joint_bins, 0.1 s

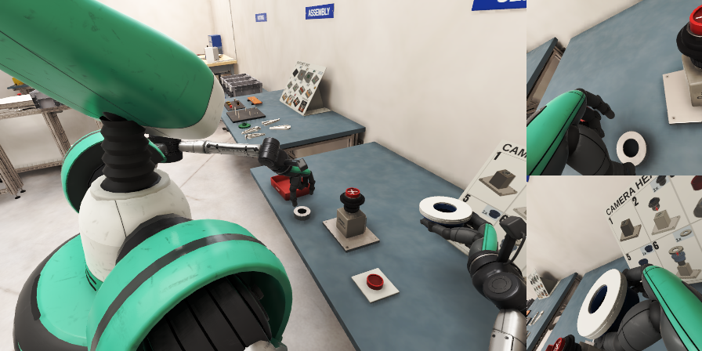R joints 20 47 -7 103 97 -37 42, 580 -205 187, 19 97 -18, 98 -20 -8, 68, tips 17 13 125, 25 89 126, 4 103 125, -12 103 122, -28 101 104. L joints 76 58 -76 116 44 -71 72, 539 180 77, 2 -9 -100, -99 -15 -1, 46, tips 15 -5 124, 15 -88 125, 6 -43 71, -10 -40 61, -22 -40 56. Torso joints 220. Base. Camera 18 -399 596, 47 73 -49, 81 -58 -8

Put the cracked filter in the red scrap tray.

128 128 128 128 128 128 128 141 128 128 128 128 128 128 128 128 128 128 128 128 128 128 128 133 128 132 131 133 127 139 121 128 128 128 128 128 128 128 128 128 128 128 128 128 128 128 128 128 128 128
